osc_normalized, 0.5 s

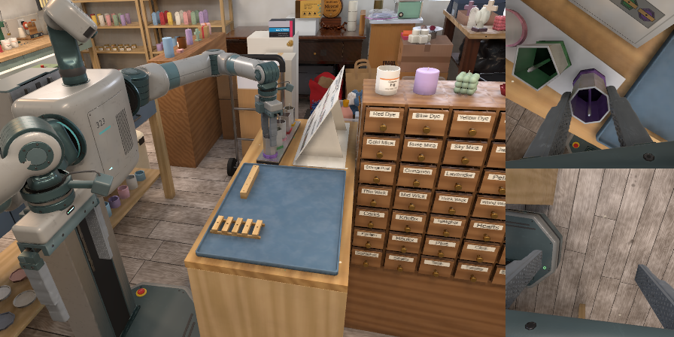R 306 -471 238, 0 0 -100, 0 -100 0, 128. L 495 409 83, 0 0 -100, 60 -80 0, 46. Camera 703 -872 715, -18 85 -50, 98 18 -6

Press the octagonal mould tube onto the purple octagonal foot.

[0.000, 0.000, 0.000, 0.000, 0.000, 0.000, -1.00, 0.000, 0.001, -0.030, 0.000, 0.000, 0.000, 0.43]
